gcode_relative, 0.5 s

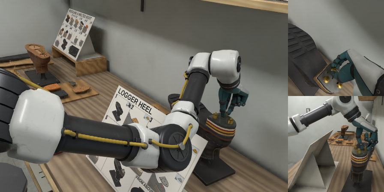R 522 -626 237, 0 0 -100, 82 -58 0, 10, tips 14 33 124, 24 58 125, 6 59 124, -10 40 60, -21 40 54. Base. Camera -270 -427 658, 89 9 -44, 12 -99 4

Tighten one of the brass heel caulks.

G91 G1 X0.7 Y0.7 Z-0.3 A-0.2 B0.0 C-51.0 S0.0
M100 (ring) 0.4 0.8 -1.6
M100 (little) -0.4 0.8 -1.3
